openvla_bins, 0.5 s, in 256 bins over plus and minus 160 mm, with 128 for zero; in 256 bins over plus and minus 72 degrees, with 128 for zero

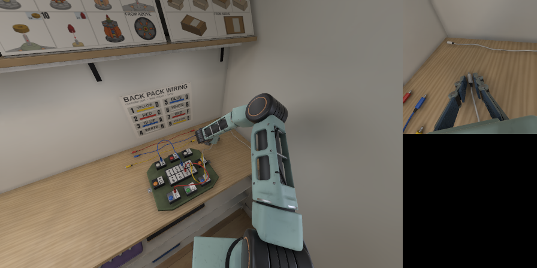R 104 27 957, 35 6 93, 88 31 -35, 21. Head 2 42. Camera 684, 0 -74 -67

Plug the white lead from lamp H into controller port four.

128 128 128 128 128 128 0 128 128
